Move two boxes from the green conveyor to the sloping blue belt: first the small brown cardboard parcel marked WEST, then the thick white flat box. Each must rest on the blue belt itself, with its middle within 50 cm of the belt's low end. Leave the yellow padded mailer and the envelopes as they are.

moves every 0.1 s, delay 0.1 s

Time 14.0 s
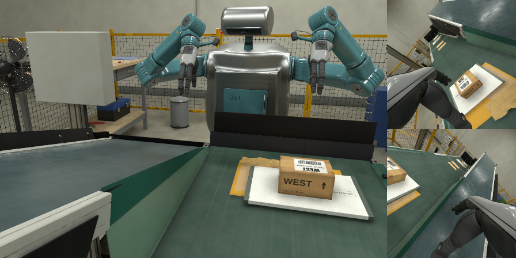C519 R493554510500600500474500403096t515488623i521606624m504606625e451550565 L590549489500600500526500597096t515512623i521394624m504394625e648551523

hold
R500504499 L500504499
R500512498e498510498 L500512498e501510497
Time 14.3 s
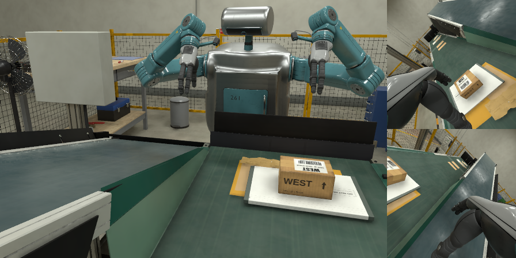C519 R493554510500600500474500403096t515488623i521606624m504606625e451550565 L590549489500600500526500597096t515512623i521394624m504394625e648551523

R499520498501500500500e495517495 L499520498501500500500e502518495
R499524499e494519494 L499524498e502520493
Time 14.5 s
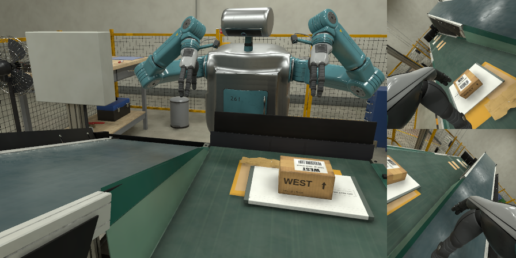C519 R493558510500600500474500403096t515488623i521606624m504606625e450552565 L590553489500600500526500597096t515512623i521394624m504394625e648553523

R500519500500500500500e494516494 L500519500e503517493
R501510503e495510496 L501510503499500500500e502511496
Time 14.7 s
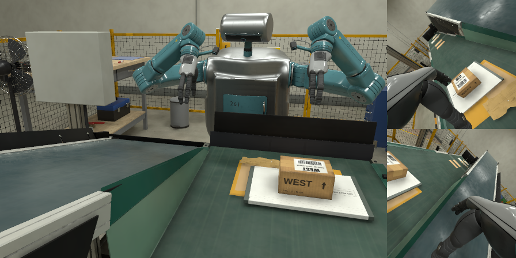C519 R492563510500600501474501403096t515488623i521606624m504606625e449556564 L589558488500600501526499597096t515512623i521394624m504394625e649557521

R501502502e498502499 L501502503
R500498501499500500500
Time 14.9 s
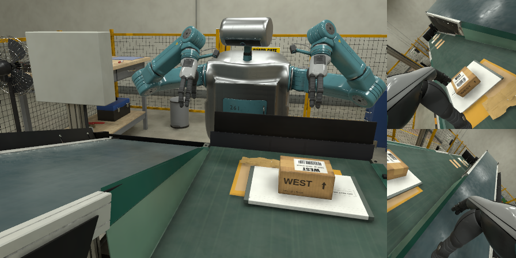C519 R493565510500600501474501403096t515488623i521606624m504606625e448559563 L590560489500600500526500597096t515512623i521394624m504394625e649560520

hold
hold
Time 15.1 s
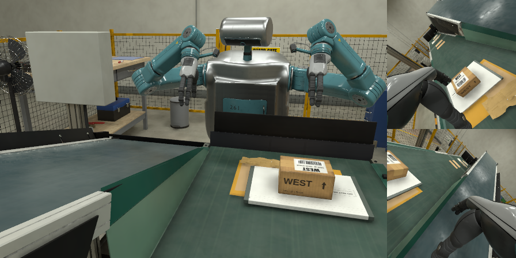C519 R493564511500600500474500403096t515488623i521606624m504606625e448558563 L590559489500600500526500597096t515512623i521394624m504394625e649560520

hold
hold
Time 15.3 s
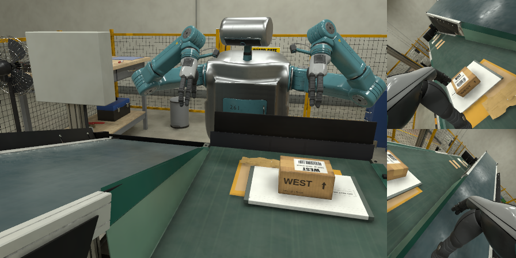C519 R493564510500600500474500403096t515488623i521606624m504606625e448559563 L590559489500600500526500597096t515512623i521394624m504394625e649560520

Rt500498499i500503498m500501499
Rt500491496i500511495m500507497
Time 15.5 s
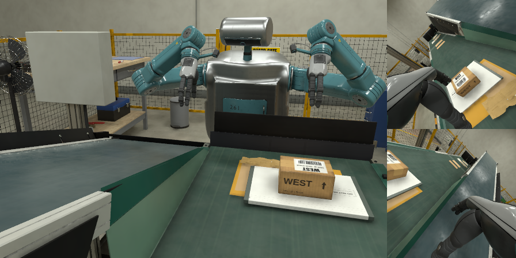C519 R493564510500600500474500403096t515488623i521606624m504606625e448559563 L590559489500600500526500597096t515512623i521394624m504394625e649560520

Rt500483490i500517490m500512493
Rt500481488i500521485m500519487
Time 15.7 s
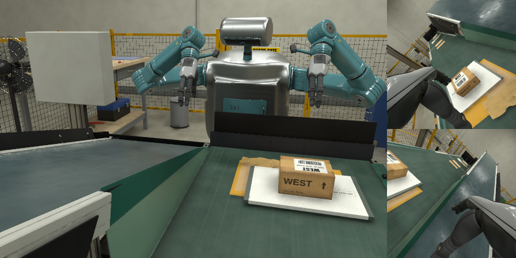C519 R493564510500600500474500403096t515482621i521610622m504610623e448559563 L590559489500600500526500597096t515512623i521394624m504394625e649560520

Rt503484487i500516487m500513489
Ri500510490m500510491
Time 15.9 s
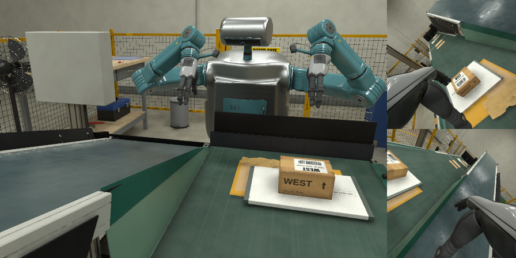C519 R493564510500600500474500403096t515470613i521623615m504622615e448559563 L590559489500600500526500597096t515512623i521394624m504394625e649560520

Rt501496496i500504495m500506495
Rt497499498
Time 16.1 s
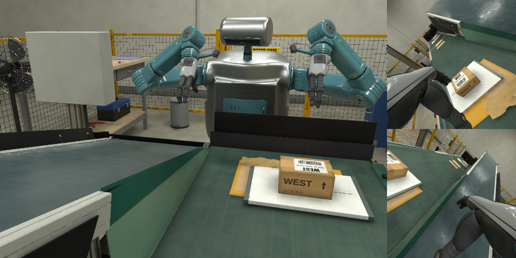C519 R493564510500600500474500403096t518464607i521629608m504627610e448559563 L590559489500600500526500597096t515512623i521394624m504394625e649560520

Rt497500499i500500499
R502501498501500499500
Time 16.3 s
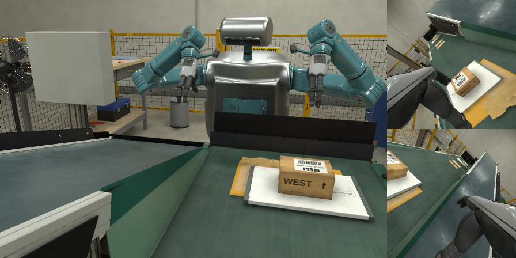C519 R493564510500600500474500403096t516464606i521629607m504630609e448559563 L590559489500600500526500597096t515512623i521394624m504394625e649560520

R509504493501498497500
R520508484502496494500e508500493
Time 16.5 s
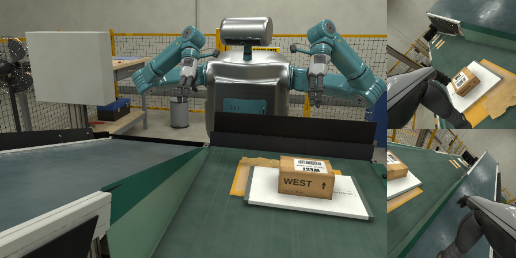C519 R493564510501600501475501403096t515464606i521629607m504630609e448559563 L590559489500600500526500597096t515512623i521394624m504394625e649560520

R532513476503494490500e513499489
R543517469504493486500e518499486
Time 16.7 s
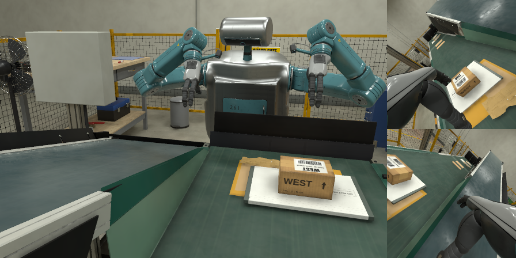C519 R499566506506600503478504403096t515464606i521630607m504630609e450559561 L590559489500600500526500597096t515512623i521394624m504394625e649560520

R552521463504493483500e523501483
R558523459504495480500e527501482
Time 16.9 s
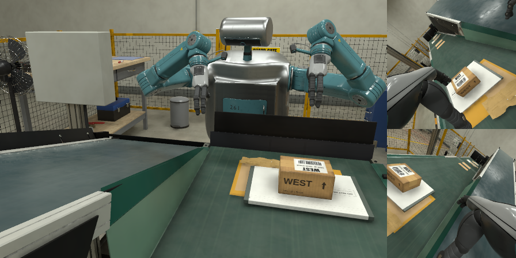C519 R509570499516598507484509402096t515464606i521630607m504630609e453559558 L590559489500600500526500597096t515512623i521394624m504394625e649560520

R561525457503497479500e530502482
R561526456501499478500e532502483
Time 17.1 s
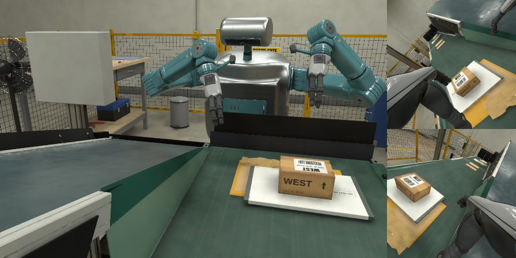C519 R522575490530595511489515402096t515464606i521630607m504630609e459559554 L590559489500600500526500597096t515512623i521394624m504394625e649560520

R557525456499502479500e532502485
R549522456498505480500e532502487
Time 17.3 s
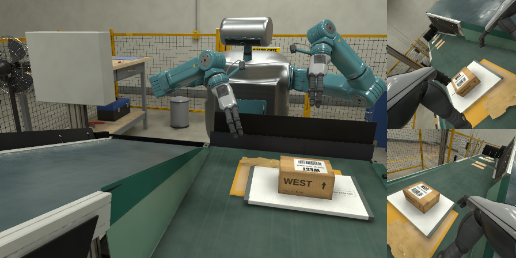C519 R535580481544589512492518402096t515464606i521630607m504630609e466559551 L590559489500600500526500597096t515512623i521394624m504394625e649560520

R541518458496506482500e531502489
R532514462494507485500e527502492
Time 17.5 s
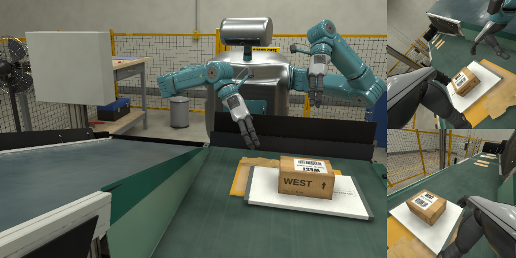C519 R545585472556582510491518402096t515464606i521630607m504630609e474559547 L590559489500600500526500597096t515512623i521394624m504394625e649560520

R524510467493507488500e524501494
R517506473494506491500e520501496
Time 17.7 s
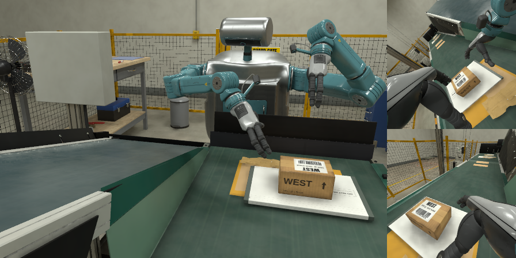C519 R552587464564577504488515402096t515464606i521630607m504630609e480559546 L590559489500600500526500597096t515512623i521394624m504394625e649560520

R511503480495505493500e514501497
R506501488496503496500e507501499
